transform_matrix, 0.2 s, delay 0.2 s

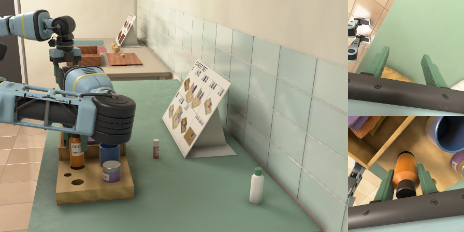R 372 -129 909, 0 0 -100, 58 -81 0, 40. L 518 298 1004, -1 1 -100, 100 0 -1, 61. Base. Camera -52 -1186 1391, 56 76 -33, 81 -59 2
right matrix: 0.814 0.581 0.001 0.372 0.581 -0.814 0.005 -0.129 0.004 -0.003 -1.000 0.909; gripper: 0.040
left matrix: 0.001 1.000 -0.008 0.518 1.000 -0.001 0.005 0.298 0.005 -0.008 -1.000 1.004; gripper: 0.061
base: 0.000 0.000 0.000

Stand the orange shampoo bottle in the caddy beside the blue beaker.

right matrix: 0.814 0.581 0.002 0.371 0.581 -0.814 0.004 -0.129 0.004 -0.003 -1.000 0.898; gripper: 0.032
